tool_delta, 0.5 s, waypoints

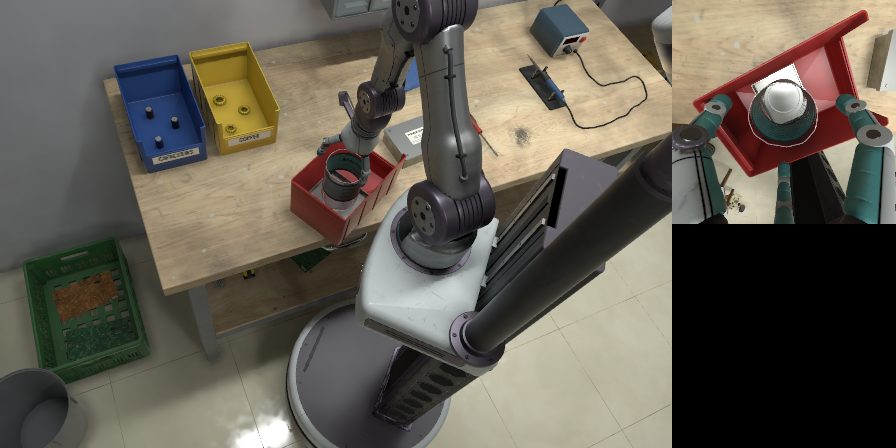R 144 880 682, -9 98 17, 99 10 -6, 109, tips 0 -62 123, 53 31 123, -53 30 123. Camera 1052, 11 86 50, 99 -13 0

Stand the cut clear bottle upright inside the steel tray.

R498501412500500500499t500501500i499500500m500500500
